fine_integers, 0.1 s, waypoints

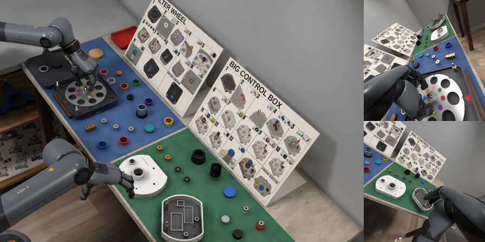R 465 -317 1073, 0 0 -100, 100 0 0, 96, tips 17 -13 122, 29 106 123, 6 107 125, -18 107 121. L 537 280 928, 0 0 -100, -70 71 0, 23, tips 17 -19 123, 26 -74 125, 6 -44 75, -13 -40 66. Base. Camera 291 -1117 2180, 30 64 -71, 93 -35 8
46493,-31704,107308,-22212,-22214,7,9600,1685,-1262,12196,2906,10597,12349,560,10689,12459,-1797,10679,12108,53707,27986,92820,-11963,29048,-36,2274,1711,-1940,12340,2595,-7357,12491,560,-4371,7484,-1312,-4033,6628,0,0,0

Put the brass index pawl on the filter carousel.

46534,-31676,107344,-22206,-22216,-2,9600,1683,-1259,12197,2905,10594,12351,560,10686,12460,-1797,10676,12109,53499,26763,95517,-12153,28970,4,2166,1611,-1938,12340,2604,-7353,12494,560,-4373,7496,-1322,-4011,6610,-19,1,0
